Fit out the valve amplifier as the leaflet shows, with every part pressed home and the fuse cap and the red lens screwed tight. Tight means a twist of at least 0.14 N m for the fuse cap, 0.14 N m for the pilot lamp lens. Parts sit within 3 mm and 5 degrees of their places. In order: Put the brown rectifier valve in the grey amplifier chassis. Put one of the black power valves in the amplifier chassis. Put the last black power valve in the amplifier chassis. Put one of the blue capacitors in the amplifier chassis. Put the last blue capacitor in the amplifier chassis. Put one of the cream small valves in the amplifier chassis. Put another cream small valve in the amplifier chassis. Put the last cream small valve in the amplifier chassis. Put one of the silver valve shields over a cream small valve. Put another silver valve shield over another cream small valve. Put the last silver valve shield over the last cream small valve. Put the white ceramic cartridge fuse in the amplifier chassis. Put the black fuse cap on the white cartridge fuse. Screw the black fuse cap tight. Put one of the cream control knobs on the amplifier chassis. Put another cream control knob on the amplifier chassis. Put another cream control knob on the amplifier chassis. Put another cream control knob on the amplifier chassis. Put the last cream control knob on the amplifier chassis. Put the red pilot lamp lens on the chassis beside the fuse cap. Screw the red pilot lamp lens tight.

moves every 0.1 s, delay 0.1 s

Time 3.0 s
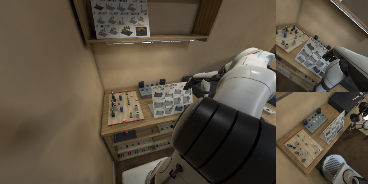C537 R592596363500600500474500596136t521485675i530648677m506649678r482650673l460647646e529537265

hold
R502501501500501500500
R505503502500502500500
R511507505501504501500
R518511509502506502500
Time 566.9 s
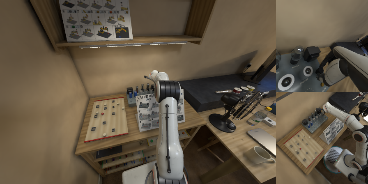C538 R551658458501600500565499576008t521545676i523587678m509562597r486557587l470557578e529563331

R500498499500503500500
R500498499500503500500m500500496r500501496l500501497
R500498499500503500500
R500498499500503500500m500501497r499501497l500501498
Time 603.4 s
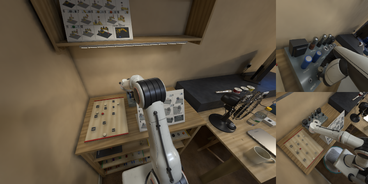C538 R493663431495600506575500566006t521547676i523584677m510563589r485561579l469559572e509553315

hold
R501500499499500500500
R501499499
R501497499
R501493498
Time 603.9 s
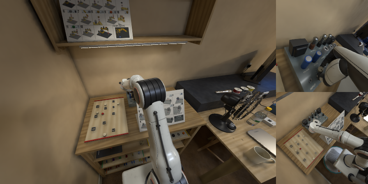C538 R493663431495600505575500566006t522547676i523585677m510563589r485561579l469559572e509553315

R501490499
R500489499
R500490499
R498488498
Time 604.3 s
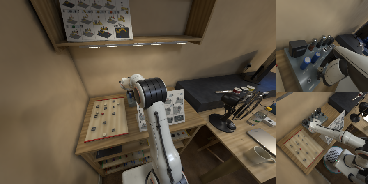C538 R493660431495600505575500566006t522547676i523585677m510563589r485561579l469559572e509552314

R494485495501500501500
R485487490502499502500
R478492485503499503500
R474497483504499503500
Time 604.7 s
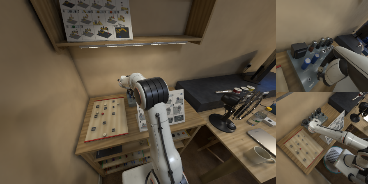C538 R490654428494600507575500566006t522547676i523585677m510563589r485561579l469559572e509550310

R473497482504499503500
R473498481503499504500
R473500481503499505500
R475504482504499505500
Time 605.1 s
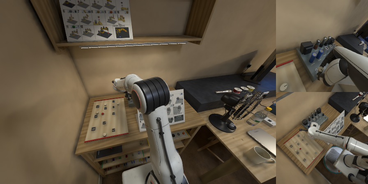C538 R479653422490599512574499567006t522547676i523585677m510563589r485561579l469559572e507547304

R476509482505499506500
R476512482505499507500
R477513482505499507500
R477514482505499507500
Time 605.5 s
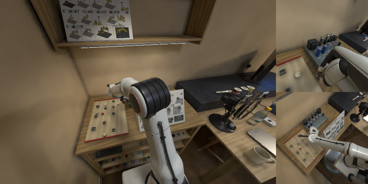C538 R466657414481596520573501568006t522547676i523585677m510563589r485561579l469559572e506545300

R478515482504498507500
R481517484504499506500
R486519488503499505500
R492521493502499503500
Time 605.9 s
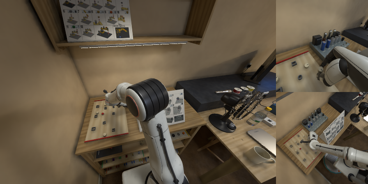C538 R456664408472592526572502569006t522547676i523585677m510563589r485561579l469559572e504545298

R499521497
R501516499500500501500
R502510499
hold
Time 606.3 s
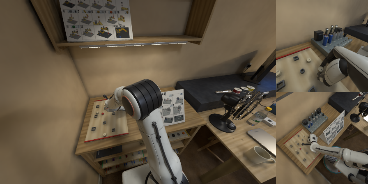C538 R453673406469591527572503570006t522547676i523585677m510563589r485561579l469559572e501547301

R501500499
hold
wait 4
R502500499
hold
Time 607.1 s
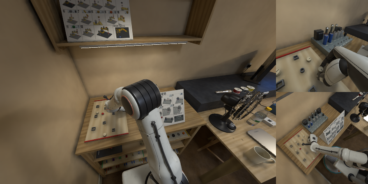C538 R453674406469591527572503570006t522547676i523585677m510563589r485561579l469559572e500547301

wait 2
Rt501512497i502489497
Rt500499500i500499500
Ri500501500
Rt500499500i499501500
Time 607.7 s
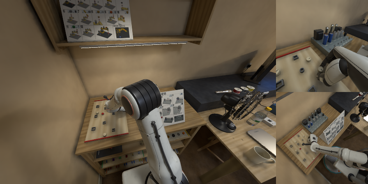C538 R454674406469591527572503570006t522547676i523585677m510563589r485561579l469559572e500547301

Rt500499500i499502500
Ri500502500
hold
hold
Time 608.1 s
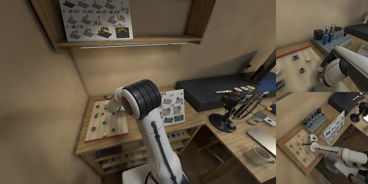C538 R454674406469591527572503570010t521544676i522587677m510563589r485561579l469559572e500547301

hold
hold
hold
hold
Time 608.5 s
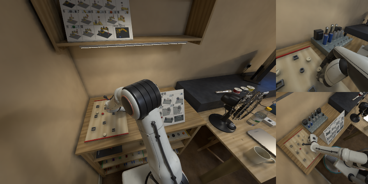C538 R454674406469591527572503570011t521544676i523588677m510563589r485561579l469559572e500547301

R501497500
R501494499i499501499
R501489499
R502486499500500499500i500501500m500499502r500499502l500499502
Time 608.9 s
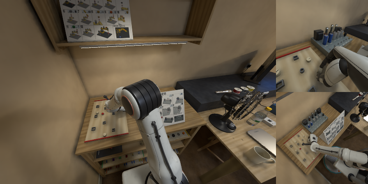C538 R454673406469591527572503570011t521544676i523588677m510563589r485561579l469559572e501547301

R501486500498500496500t500498500i500502501m500500503
R500489500495499493500m499499510r500497508l501497507
R498492502493499491500i499502501m499499507r500498505l501499504
R498494502492499489500t500499501m500497507r501496506l501498508
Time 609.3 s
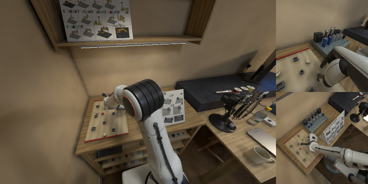C538 R454668406474593524571502570013t521542676i522590677m509562593r485559583l468557575e501546299

R498495502492499488500m500498505r501498505l501499506
R498495502492499488500m500499505
R498495502492499490500r500500503l501500502
R498496502494499492500m500501502r500501502
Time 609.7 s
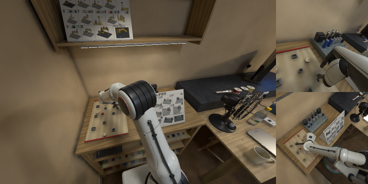C538 R454666406491599512571498571014t521541677i522592678m509559601r486556591l470555584e497550303

R500497501496499494500m500501502
R500498500498499496500m500501502r499501502
Rm499501502
Rm499501502
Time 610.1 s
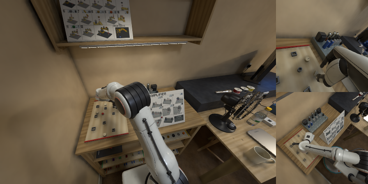C538 R453665406500600505569496572014t521541677i522592678m509560604r486557593l470556584e494553306

hold
Rm500501501
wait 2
Rt500498500i500503501m500500501
Rt500486502i500515503m499501516
Rt500467503i502530503m498513544
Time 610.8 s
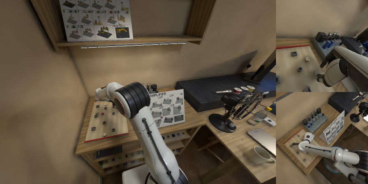C538 R453665407500600505569496572015t521541677i522592678m509562606r485557594l470556584e493553306

Rt500455500i507538501m497554565
Rt501463497i507535497m500583552
Rt501474495i509525495m502571524
Rm503533503
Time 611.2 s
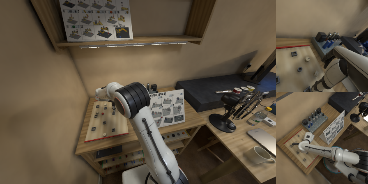C538 R453665407500600505569496572088t521502679i526630681m506593666r485557594l470556584e493553306

Ri504508498m502511500
hold
hold
hold
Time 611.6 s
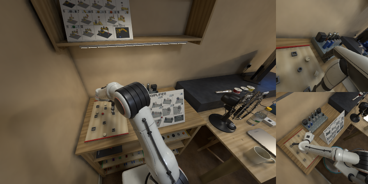C538 R453665407500600505569496572136t522484675i533647678m509648678r485557594l470556584e493553306

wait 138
Ri499500500m499496500
Ri496500500m498467496
Ri492500499m497436475
Ri490500499m500425443
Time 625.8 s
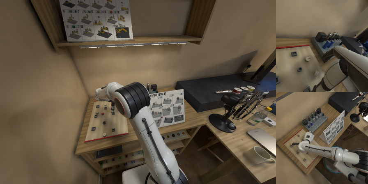C538 R453665407500600505569496572133t522484675i531649677m508627676r485557594l470556584e493553306

Rm502450436
Ri496504498m502480455
Rm501496482
Rm500499495
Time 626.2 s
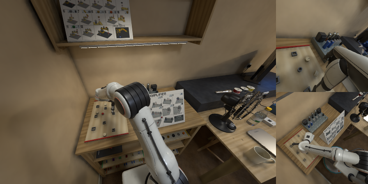C538 R453665407500600505569496572098t522484675i522644678m508562608r485557594l470556584e493553306

Rt500501500i499500500
R501499500499500499500t500507501i500495500
R501499500498500498500t499512501i500490500
R500500501496500497500t499515501i500489500
R498500501494500495500t500514501i500489500
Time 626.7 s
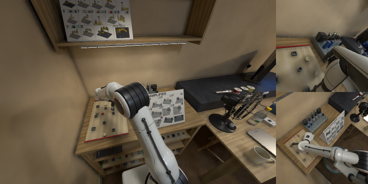C538 R453665407502600504569496572087t522491676i521637678m509562606r485557594l470556584e493554307

R498500502492500492500t500513500i500488500
R497500503491499491500t500512500i500489500
R497500503490499490500t500511500i500489500
R497501503489499490500t500511500i500488500
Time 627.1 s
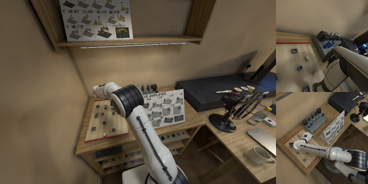C538 R453665407512599493568497573062t521508677i521622678m509562606r485557594l470556584e488560312

R497501502489500490500t500510500i500488500
R497501503489500490500t500510500i500488500
R497502503489499489500t500509500i500488500
R497502503490499489500t500509500i500489500
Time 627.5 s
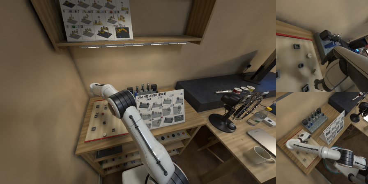C538 R451666408527593477568499573042t521521677i521608678m509562606r485557594l470556584e481572320

R497502502491499491500t500510500i500494500
R498501501492500492500t500505500i500498500
R500501501494500494500t500506499i500491498m500500499r500500499l500500499
R500501500496500497500t500502500i500498500m500501500r501500500l500500501
